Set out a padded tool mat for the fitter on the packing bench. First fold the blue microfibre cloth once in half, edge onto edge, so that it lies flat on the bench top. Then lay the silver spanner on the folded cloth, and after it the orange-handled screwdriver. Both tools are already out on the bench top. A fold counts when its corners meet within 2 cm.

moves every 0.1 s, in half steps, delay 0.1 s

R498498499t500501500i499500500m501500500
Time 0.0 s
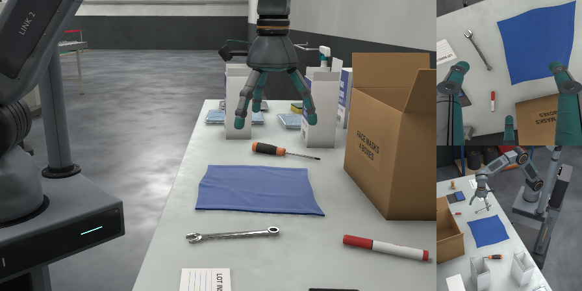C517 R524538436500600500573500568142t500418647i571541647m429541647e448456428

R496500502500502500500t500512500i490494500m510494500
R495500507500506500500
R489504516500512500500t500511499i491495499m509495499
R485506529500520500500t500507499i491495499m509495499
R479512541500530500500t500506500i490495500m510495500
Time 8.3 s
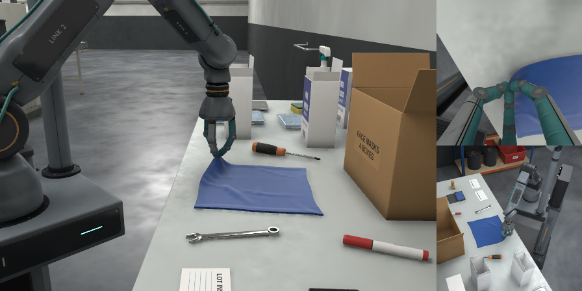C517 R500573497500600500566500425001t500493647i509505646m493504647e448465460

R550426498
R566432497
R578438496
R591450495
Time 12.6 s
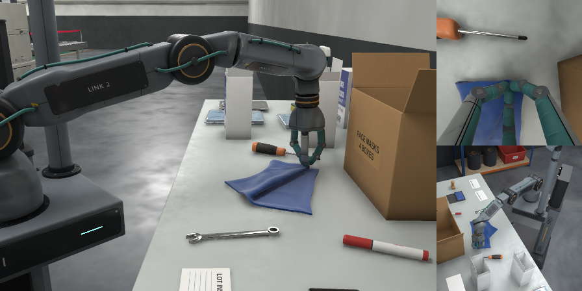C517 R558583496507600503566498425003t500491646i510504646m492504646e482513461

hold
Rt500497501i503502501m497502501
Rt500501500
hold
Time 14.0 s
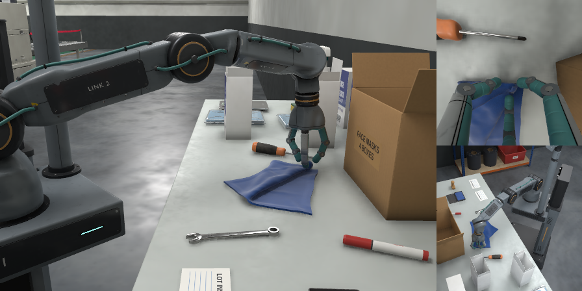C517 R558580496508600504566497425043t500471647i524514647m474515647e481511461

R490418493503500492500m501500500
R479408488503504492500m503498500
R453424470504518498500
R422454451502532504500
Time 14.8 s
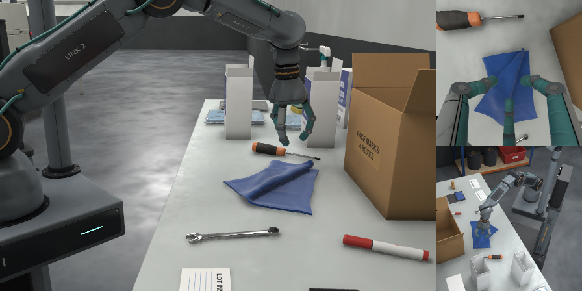C517 R539564484510599503544498410046t500469647i527515647m473515647e463474451

R381506425499546512500
R383506426499546512500
R393504433498542510500
R407504441498536510500
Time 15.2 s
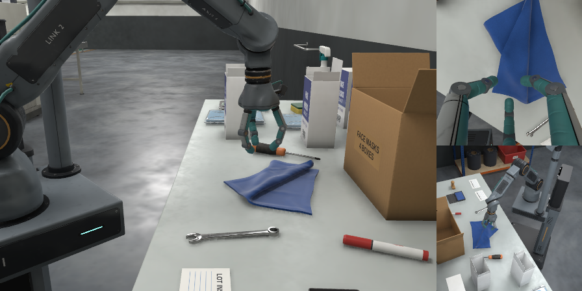C517 R519565471505600501518501402046t500469647i527515647m473515647e451462444

R431502455499528509500
R453502470498518506500
R475500483
R488500492499504502500
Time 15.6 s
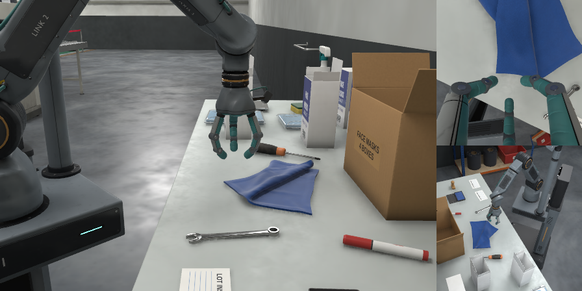C517 R508566464501600500502500400046t500469647i527515647m473515647e446457441

hold
R498498499
hold
hold
hold
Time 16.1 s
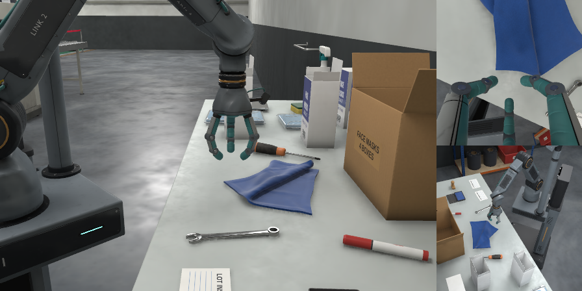C517 R507566464500600500501500400046t500469647i527515647m473515647e446457441

R498506499
R498516499
R497536498
R496552499500502500500
R494566498
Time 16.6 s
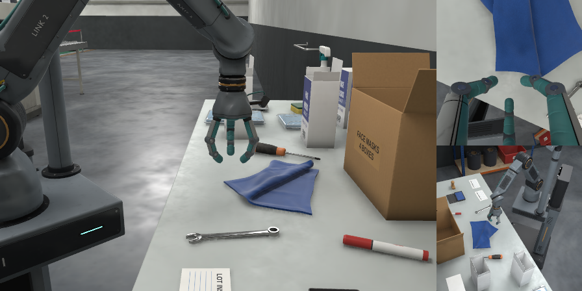C517 R507570464500600500501500400046t500469647i527515647m473515647e449459442

R494570498
R496560499
R496548499
R498534499
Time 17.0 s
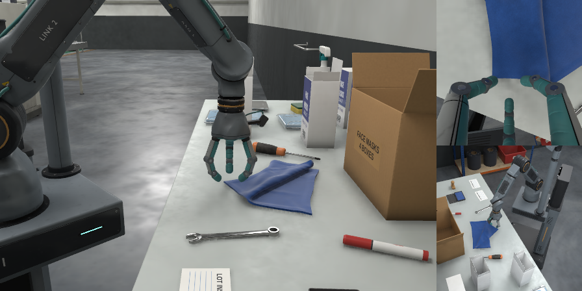C517 R506580464500600500500500400046t500469647i527515647m473515647e453463444

R498524499
hold
hold
R498502499
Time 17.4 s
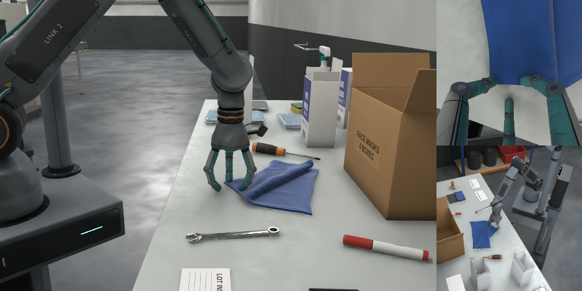C517 R506585464500600500500500400046t500469646i527515647m473515647e456465445

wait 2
R501502498t500504500i496498500m504498500
R503502499
Rt500504500i496497500m504498500
R502502501t500504500i497497500m504497500
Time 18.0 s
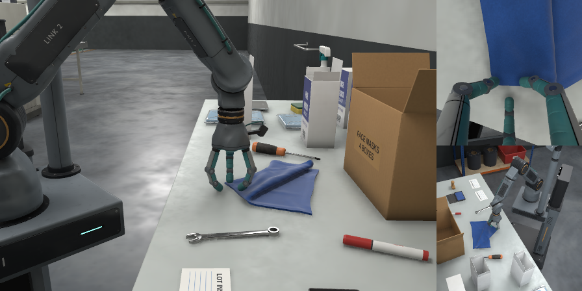C517 R506585464500600500500500400039t500473646i524514646m476514647e456465445

R502502501t500504500i497497500m504497500
R502502501i497498501m504497500
R502500501t500504501i497498501m505498500
R502500501i497498501m505498500
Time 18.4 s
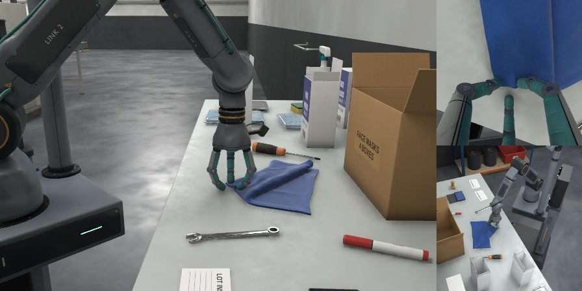C517 R507585464500600500500500400030t500477646i520512646m480511647e456465445

R502502501t500504500i496497500m505498500
R503502499t500505500i496497500m505497500
R503502499t500505500i496497500m505497500
R503502499t500504500i497497500m505497500
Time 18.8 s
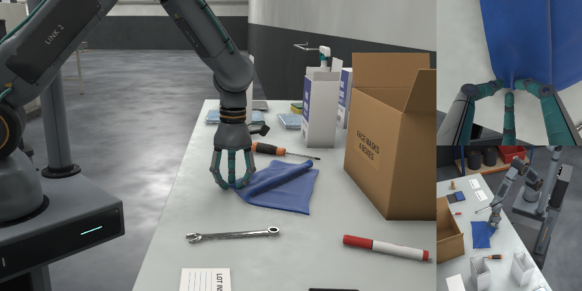C517 R508585465500600500500500400018t500483646i515509646m486508647e456466445

R502502501t500504500i497497500m505497500
Rt500504500i497497500m505497499
R500502500t500504500i497497500m505497499
R500502500t500504500i497497500m505497499
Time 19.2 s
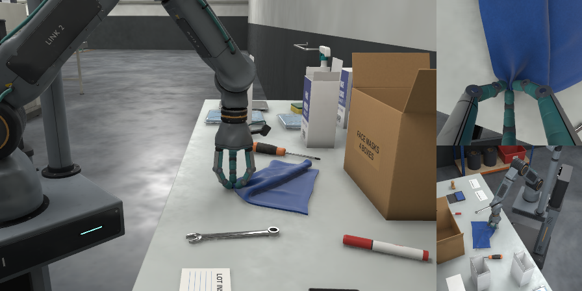C517 R508585465500600500500500400009t500487646i512507646m491505647e457466446

Rt500504500i496497500
Rt500504500i496497500m506497499
Rt500505500i499499500
Rt500501499i498498499m503498498
Rt500509495i488492493m514492492
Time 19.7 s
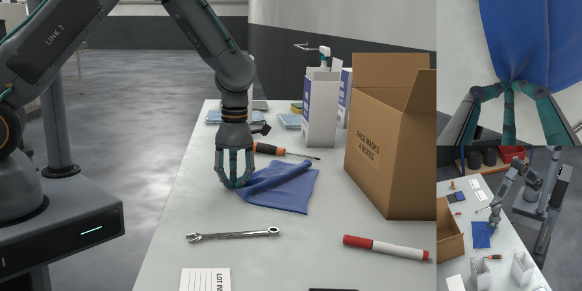C517 R508585465500600500500500400006t500490647i511507647m492505648e457466446

Rt500517490i478486485m523486483
Rt500523486i472483478m530483476
Ri472484479m529484477
Ri473484479
Rt500521487
hold
R499500497
R501492496
R502480494
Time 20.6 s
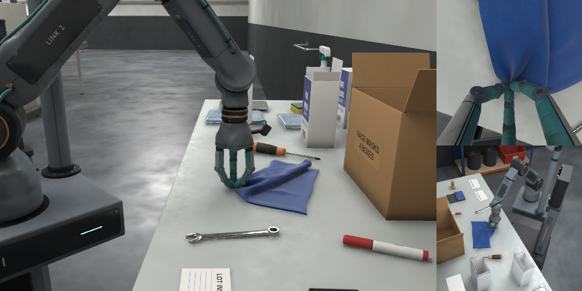C517 R508585465500600500500500400001t500492646i509506646m494503647e457466446

R505460489
R511442484
R517430475
R524428465
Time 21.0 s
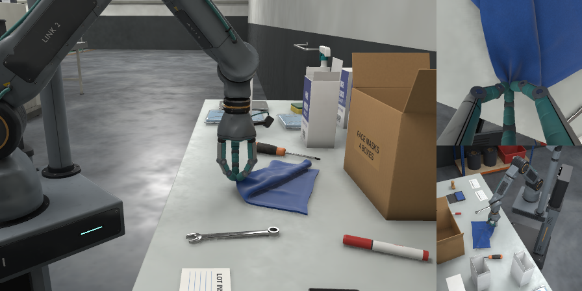C517 R510577463500600500500500400001t500492646i509505646m494503647e454463443

R536432452
R545444439
R555462428
R558482423
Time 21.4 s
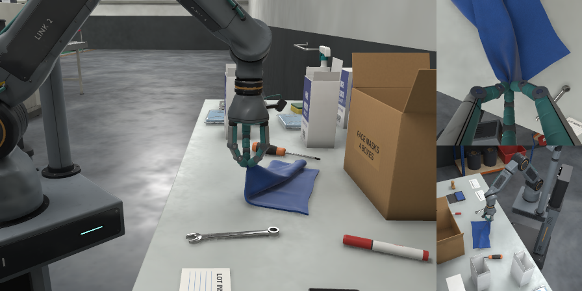C517 R516567455500600500500500400001t500492646i509505646m494503647e453461439

R554506425
R549522432
R541536444
R535542453
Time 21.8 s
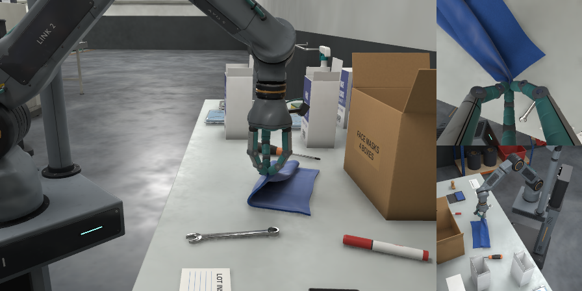C517 R527569442499600500500500400001t500492646i509505646m494503647e460466432

R523538467
R513530477
R506516487
hold
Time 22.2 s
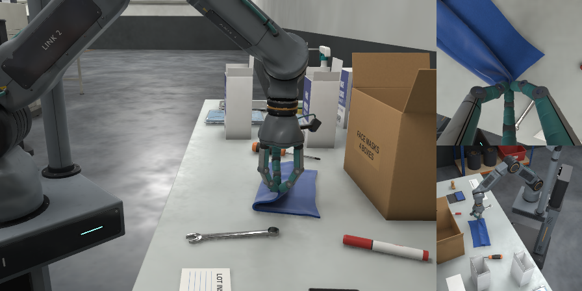C517 R530575437500600500500500400001t500492646i509505646m494503647e464469430

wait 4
R497498501
hold
hold
R492496509500502500500
R485494519500504500500
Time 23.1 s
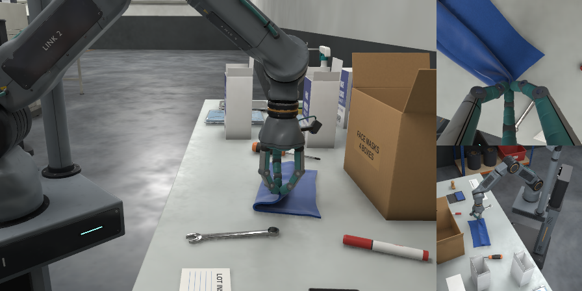C517 R530576437500600500500500400001t500492646i509505646m494503647e465470430

R474490533500508500500
R468488543501510498500
R460492548501510498500
R455500547500510500500
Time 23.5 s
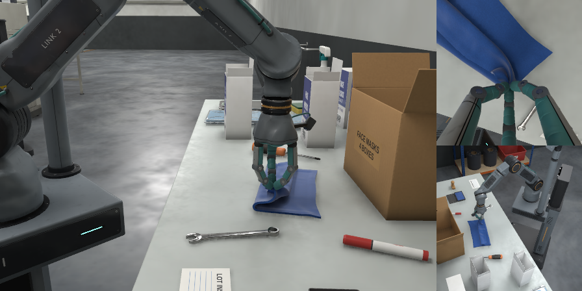C517 R526574443500600500495500400001t500492646i509505646m494503647e461467433

R452506545502510501500
R452514542502512501500
R455518537502512501500
R460520530500510500500
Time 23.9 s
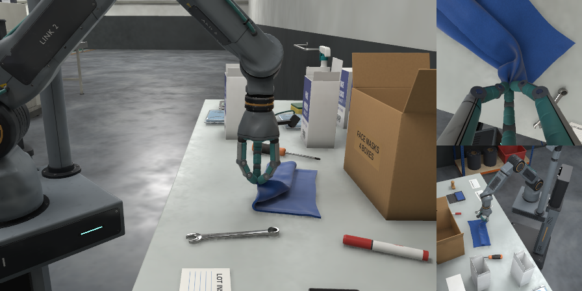C517 R519575450500600500490500401001t500492646i509505646m494503647e458465436

R469520524500508500500
R477520516500506500500
R487512508
R493506503
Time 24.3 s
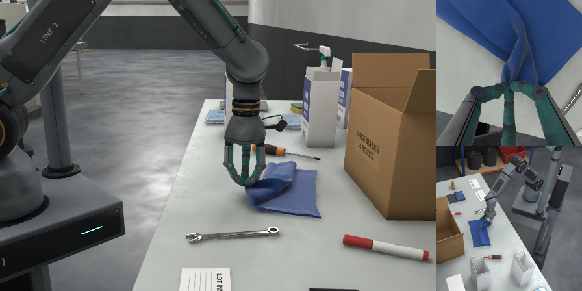C517 R514579455500600500485500401001t500492646i509505646m494503647e457464439

hold
hold
hold
R498504499
R498508499
